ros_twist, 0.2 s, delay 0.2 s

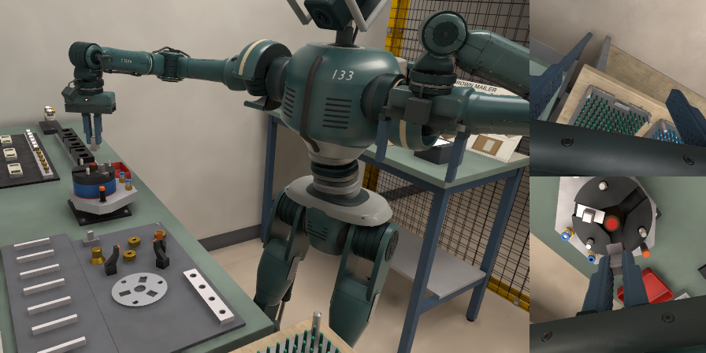R 395 -482 182, 0 0 -100, 69 -72 0, 11. L 253 291 302, 0 0 -100, 0 100 0, 110. Base. Camera 934 519 536, -72 -58 -38, -64 76 6

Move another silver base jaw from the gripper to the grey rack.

right_twist: {linear: {x: 0.013, y: 0.164, z: -0.070}, angular: {x: 0.00, y: 0.00, z: 0.00}}
right_gripper: {position: 0.000}
left_twist: {linear: {x: 0.000, y: 0.000, z: 0.000}, angular: {x: 0.00, y: 0.00, z: 0.00}}
left_gripper: {position: 0.110}
cmd_vel: {linear: {x: 0.000, y: 0.000}, angular: {z: 0.00}}
